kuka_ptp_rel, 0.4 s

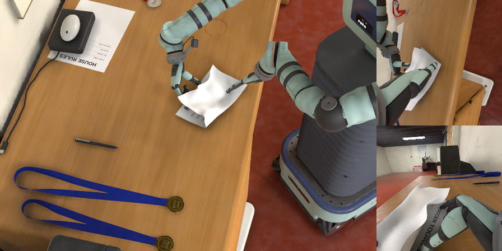R joints 34 45 -22 58 134 -77 -7, 520 -278 767, -31 67 -67, 91 42 0, 58, tips 12 -8 104, 13 87 105, 5 37 63. L joints 83 -1 -91 81 70 -88 63, 373 -152 775, 21 45 -87, -45 83 33, 25, tips 47 -87 63, 23 -121 81, 4 -129 86. Torso joints 230. Camera 953 576 2253, -21 -45 -87, -85 52 -6

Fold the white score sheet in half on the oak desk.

R: PTP_REL {A1 0.11, A2 -0.47, A3 0.00, A4 -0.67, A5 -0.16, A6 0.03, A7 -0.53}
R: GRIP(56.9)
L: PTP_REL {A1 3.29, A2 1.65, A3 1.85, A4 1.39, A5 3.49, A6 -0.92, A7 -0.17}
L: GRIP(25.2)
